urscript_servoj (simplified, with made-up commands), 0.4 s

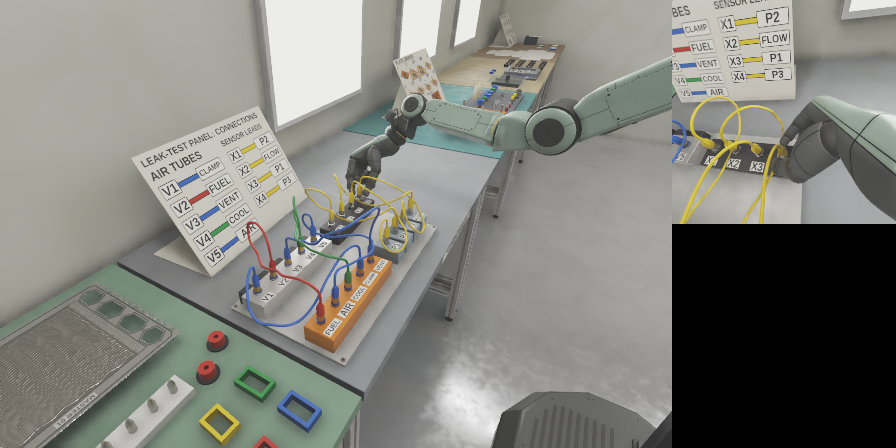R joints 13 46 46 34 -71 6, 812 4 925, -15 63 -76, 96 -11 -28, 12, tips 20 34 148, 20 79 150, 8 53 88, -13 48 80. Torso joints 692. Base. Camera 374 808 1410, 45 -70 -55, -85 -53 -2
servoj([0.2187, 0.8006, 0.7957, 0.5944, -1.2357, 0.1030])
rq_move(227)
set_thumb([0.020, 0.034, 0.148])
set_index([0.020, 0.079, 0.150])
set_middle([0.008, 0.053, 0.088])
set_ring([-0.013, 0.048, 0.080])
set_torso([0.692])
set_base([0.000, 0.000, 0.0000])

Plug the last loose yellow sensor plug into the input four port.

servoj([0.2363, 0.8197, 0.8056, 0.5946, -1.2692, 0.1046])
rq_move(228)
set_thumb([0.019, 0.034, 0.148])
set_index([0.020, 0.078, 0.150])
set_middle([0.008, 0.053, 0.089])
set_base([0.000, 0.000, -0.0001])
